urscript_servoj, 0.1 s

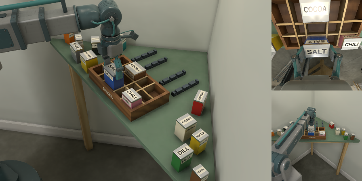R joints -23 93 54 70 0 -93 -21, 588 226 107, 0 0 -100, 69 -72 0, 69. Torso joints 630. Camera 782 -543 711, -11 74 -66, 99 14 0
servoj([-0.3988, 1.6308, 0.054, 0.070, -0.0019, -1.6299, -0.3681])
rq_move(71)
set_torso([0.630])

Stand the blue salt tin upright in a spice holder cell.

servoj([-0.3988, 1.6236, 0.054, 0.070, -0.0019, -1.6222, -0.3678])
rq_move(97)
